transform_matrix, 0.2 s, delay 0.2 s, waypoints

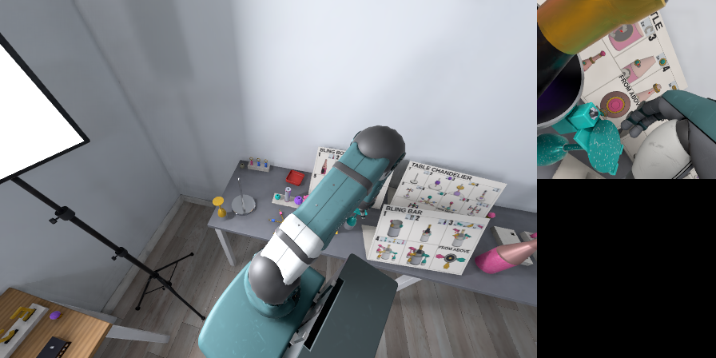R -48 -557 210, -35 -11 -93, 26 -96 1, 71, tips 15 4 124, 24 89 126, 7 89 125. Base. Head -52 49. Camera -11 112 993, 41 -52 -75, -78 -62 0
matrix: 0.898 0.264 -0.352 -0.048 0.241 -0.964 -0.110 -0.557 -0.369 0.014 -0.929 0.210; gripper: 0.071; thumb: 0.015 0.004 0.124; index: 0.024 0.089 0.126; middle: 0.007 0.089 0.125
base: 0.000 0.000 0.000
head: -0.900 0.850

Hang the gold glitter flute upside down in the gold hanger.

matrix: 0.899 0.266 -0.349 -0.048 0.243 -0.964 -0.109 -0.558 -0.365 0.013 -0.931 0.228; index: 0.024 0.090 0.125; middle: 0.007 0.090 0.125
head: -0.891 0.844
